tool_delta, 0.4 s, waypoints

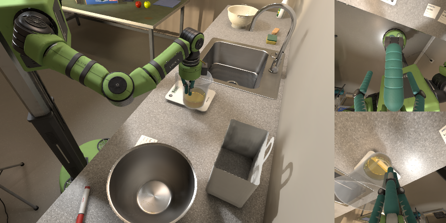R 91 521 628, 5 100 7, -61 8 -79, 6. L -186 224 806, 0 100 0, 31 0 -95, 102. Camera 673, 0 71 70, 100 0 0

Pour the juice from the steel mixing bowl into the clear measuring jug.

R470442517502500497494 L499500500500500500500
